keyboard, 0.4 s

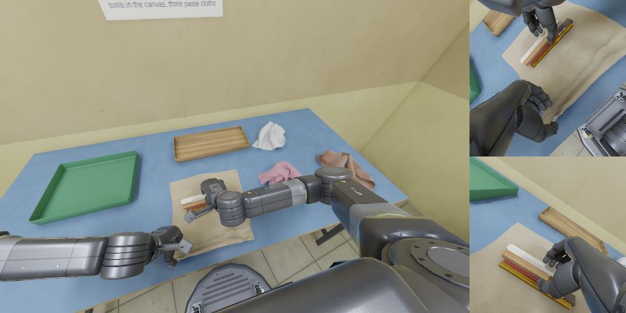R -102 560 295, -24 96 14, -36 -22 91, 31, tips 15 24 125, 21 70 126, 4 70 126, -13 71 122, -27 72 109. L -174 566 108, 9 95 -31, 5 -31 -95, 30, tips 15 -24 124, 21 -70 126, 4 -70 126, -13 -70 121, -28 -73 109. Base. Camera 601, 1 74 67, 100 -1 0

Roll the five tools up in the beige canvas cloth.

R> d8 r20 w12 k2 q9 l4 z2 L> a10 r20 w29 e7 l1 z2
